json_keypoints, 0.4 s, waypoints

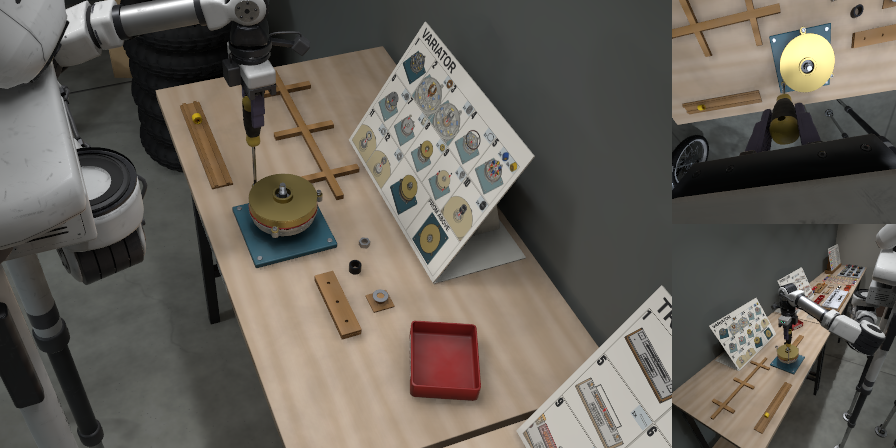R 540 273 1082, 0 0 -100, 4 -100 0, 31. Base. Camera 248 -831 1982, 26 64 -72, 93 -36 3
{"arm": {"points": [540.7, 272.8, 1202.3, 539.1, 298.3, 1082.3, 541.4, 247.5, 1082.3]}, "base": [0.0, 0.0, 0.000]}

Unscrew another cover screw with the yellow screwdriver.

{"arm": {"points": [540.1, 273.8, 1201.3, 535.6, 283.1, 1081.3, 544.7, 265.0, 1081.3]}, "base": [0.2, 0.0, -0.001]}
